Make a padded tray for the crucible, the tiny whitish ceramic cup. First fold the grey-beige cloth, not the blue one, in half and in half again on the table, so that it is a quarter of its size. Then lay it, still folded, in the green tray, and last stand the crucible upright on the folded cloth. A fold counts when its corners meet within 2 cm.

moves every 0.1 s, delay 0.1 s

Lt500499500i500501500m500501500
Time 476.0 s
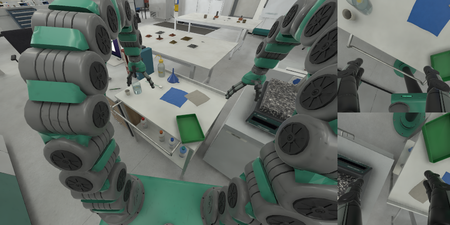C549 R600603364500600500402500521126t500425646i512574647m488574647e579513308 L459602393500600500598500479126t500575645i512426647m488426647e456515333

R499501503500504500500t500506500i500494500m500494500 L504501501500504500500t500494500i500506500m500506500
R499502507500511500500t500512500i500489500m500489500 L509502503500511500500t500488500i500512500m500512500
R499504513500521500500t500511500i500489500m500489500 L516504506500521500500t500489500i500511500m500511500
R499506519500529500500t500509499i500490499m500490499 L521506507501529499500t500491500i500511500m500511500
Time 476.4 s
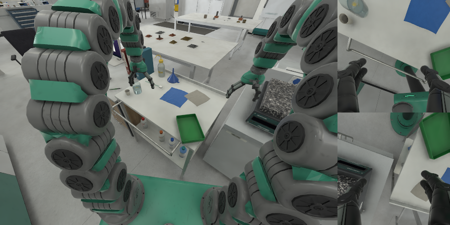C549 R600603367500600500407500536110t500436646i512563647m488563647e578514311 L462603394500600500593500464110t500564646i512437647m488437647e458516334

R498507523500534500500t500507500i500489500m500489500 L525507508501534499500t500493500i500511500m500511500
R497507524500536500500t500506500i500489500m500489500 L527507508501536499500t500494500i500511500m500511500
R497508523501536500500t500506500i500488500m500488500 L527507508501536500500t500494500i500511500m500511500
R497507523501535500500t500506500i500489500m500489500 L527507508501535500500t500494500i500511500m500511500
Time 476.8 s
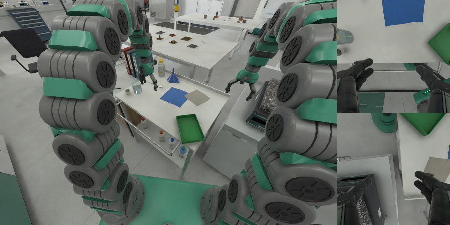C549 R599606377500600499436501576089t500444646i512550647m488550647e576518321 L473606398501600501564500423089t500556646i512450647m488450647e462518338

R498507523501535500500t500507500i500489500m500489500 L526507508501535499500t500493500i500511500m500511500
R498508523501535500500t500508500i500488500m500488500 L526508508501535499500t500492500i500512500m500512500
R498508523501536500500t500509500i500488500m500488500 L527509508501535499500t500491500i500512500m500512500
R497506523501536500500t500509500i500488500m500488500 L527508508501535500500t500491500i500512500m500512500
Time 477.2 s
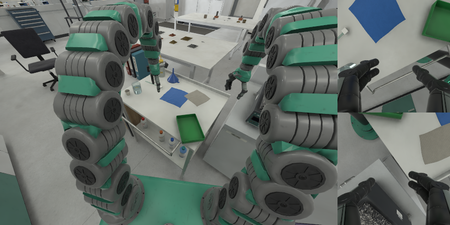C549 R598609385500600500475500597069t500452646i512538647m488538647e576522327 L483608401502600501525501403069t500548646i512462647m488462647e466520341

R498507523501535500500t500509500i500488500m500488500 L526507508502535500500t500491500i500512500m500512500
R498509523500535500500t500509500i500495500m500495500 L526506508502535500500t500491500i500506500m500506500
R497508523500536500500t500512500i500495500m500495500 L526507509502535500500t500489500i500505500m500505500
R497506523501536500500t500512500 L527508509501536500500t500488500
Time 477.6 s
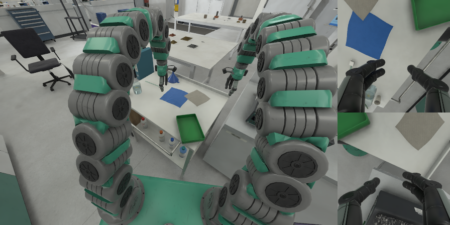C549 R597612396501600499532500595044t500465646i512527647m488527647e577529338 L495612405502600502469503405045t500535646i512474647m488474647e474525346

R498508523501536500500t500501499 L527509508501536500500t500497499i500504499m500504499
R497508524501535500500t500507498i500492498m500492498 L527508508502535500500t500489496i500510497m500510497
R496508523501535500500t500504500i500499500m500499500 L527508509502535499500t500498500i500501500m500501500
R496510523501535500500t500506499i500497499m500497499 L527508509502535500500t500492498i500504499m500504499
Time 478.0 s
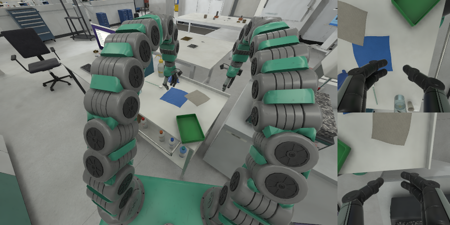C549 R596615406500600500574500567031t500473645i512521646m488521646e580536346 L507615408503600502426504433028t500525644i512481645m488481645e481529350

R496510523501536500500t500510497i500494498m500494498 L527510509502535500500t500500501i500495501m500495501
R496510523501536500500t500501500i500503500m500503500 L528511509502536500500t500500501
R495511524501536500500 L528511509502536500500
R494512524501536500500t500496502 L529511510503535500500
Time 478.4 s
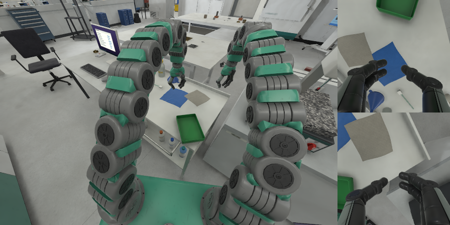C549 R594620415500600500598500522028t500477644i512522646m488522646e582544354 L518619412504600502403504478032t500525645i512477646m488477646e490535354

R493512524501535500500i500502501m500502501 L530513510503535500500
R492515524501535500500 L529515510503535500500
R490516525501536500500 L530516510503535500500
R488520525501536500500 L531518511503535500500
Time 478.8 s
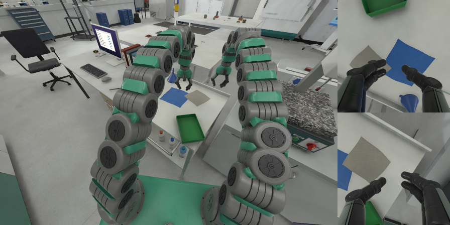C549 R591625426500600500596500471032t500475645i512524647m488524647e582554363 L531625416505600503404504528032t500525646i512476646m488476646e499542358

R484523524501534500500 L532523512502534500500
R479530522501530500500 L532528512502531500500
R476532520502526500500 L531533512502526500500
R474534519502522500500e483525514 L530535511502522500500
